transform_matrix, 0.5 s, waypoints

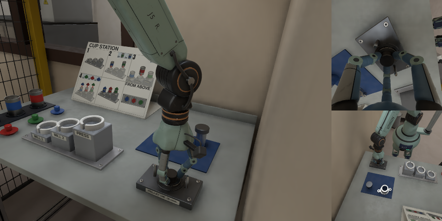R 367 -258 896, 0 0 -100, -44 90 0, 29, tips 0 -22 147, 21 12 147, -18 11 146. Camera -54 -390 1259, 86 32 -40, 36 -93 5
matrix: -0.900 -0.436 -0.001 0.367 -0.436 0.900 -0.001 -0.258 0.001 0.000 -1.000 0.896; gripper: 0.029; thumb: 0.000 -0.022 0.147; index: 0.021 0.012 0.147; middle: -0.018 0.011 0.146

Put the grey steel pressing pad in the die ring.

matrix: -0.900 -0.436 0.000 0.367 -0.436 0.900 -0.001 -0.258 0.001 -0.001 -1.000 0.891; gripper: 0.014; thumb: 0.000 -0.017 0.145; index: 0.015 0.007 0.144; middle: -0.013 0.008 0.144
